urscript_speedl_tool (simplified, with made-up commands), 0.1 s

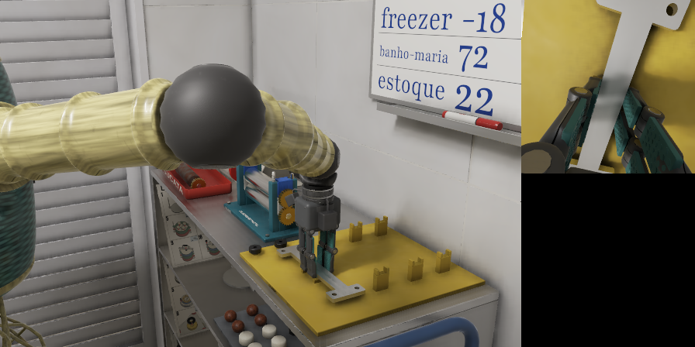R 109 509 976, 0 100 0, 91 0 42, 28. Base. Camera 546, -1 30 95, 100 2 0

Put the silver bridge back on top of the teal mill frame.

speedl(in_tool([-0.007, 0.004, -0.064, 0.00, 0.00, 0.00]), a=5)
rq_move(217)
set_base([0.000, 0.000, 0.00])
